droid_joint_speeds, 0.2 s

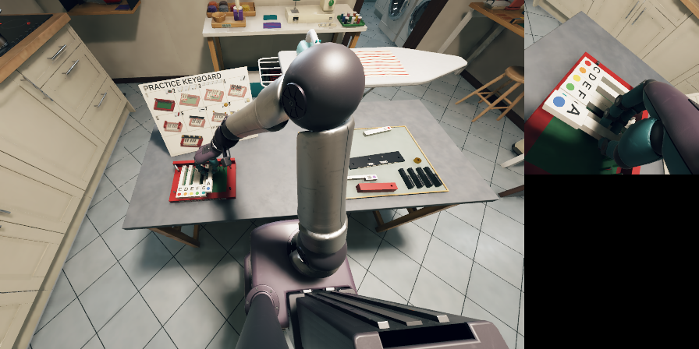R joints -22 26 11 110 55 38 -103, 377 327 75, -4 5 -100, -2 100 5, 8, tips 14 34 124, 24 58 125, 6 57 125, -10 43 56, -22 42 51. Torso joints 577. Base. Head -4 60. Camera 8 150 665, 50 -4 -87, -8 -100 0

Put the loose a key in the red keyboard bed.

[-0.08, 0.07, -0.06, -0.10, -0.16, 0.06, 0.16, 1.00, 0.000, 0.000, 0.000, 0.000, 0.000, 0.000, 0.000, 0.000, 0.000, -0.005, -0.001, -0.002, 0.000, 0.000, 0.000, 0.000, 0.000, 0.000, 0.00, 0.00, 0.00]
